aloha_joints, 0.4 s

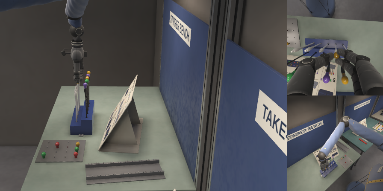R joints 103 7 -115 102 -65 8 111, 675 115 246, 0 0 -100, 30 96 0, 4, tips 0 -14 176, 15 14 177, -15 11 177. Torso joints 911. Base. Camera 268 -1819 866, 36 87 -34, 93 -37 3
[1.803, 0.128, -2.005, 1.785, -1.129, 0.142, 1.938, 0.03, 0.000, -0.014, 0.176, 0.015, 0.014, 0.177, -0.015, 0.011, 0.177, 0.911, 0.000, 0.000, 0.000]

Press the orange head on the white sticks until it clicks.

[1.803, 0.126, -2.005, 1.785, -1.130, 0.143, 1.939, 0.06, 0.000, -0.016, 0.175, 0.015, 0.016, 0.177, -0.015, 0.015, 0.178, 0.911, 0.000, 0.000, 0.000]
